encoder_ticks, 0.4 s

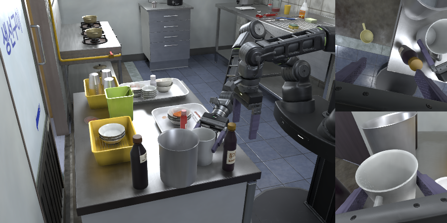R joints -3 43 11 111 -25 -25 -14, 650 67 78, 69 58 -43, 65 -76 0, 96. L joints -29 26 -27 78 -9 80 6, 549 199 217, 0 0 -100, 0 -100 0, 110. Torso joints 535. Camera 1056 1050 777, -23 -86 -46, -96 27 -1
2011,2533,2172,3309,1764,1759,1890,96,1718,2345,1740,2932,1950,2962,2114,110,535

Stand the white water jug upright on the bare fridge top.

2012,2538,2171,3308,1764,1755,1889,88,1719,2346,1740,2931,1951,2962,2113,110,535
